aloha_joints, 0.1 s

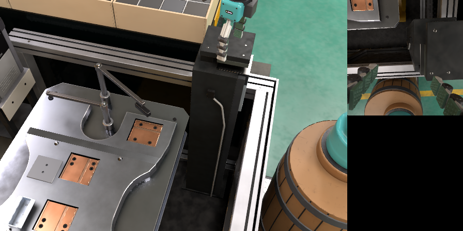R joints 6 -8 99 0 90 9, 634 -88 301, -1 -1 -100, -26 -97 1, 92. Camera 582 677 990, 16 -58 -80, -96 -26 0
[0.108, -0.141, 1.732, -0.009, 1.577, 0.156, 0.79]

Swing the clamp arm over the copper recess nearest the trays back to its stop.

[0.064, -0.054, 1.770, 0.003, 1.572, 0.244, 0.77]
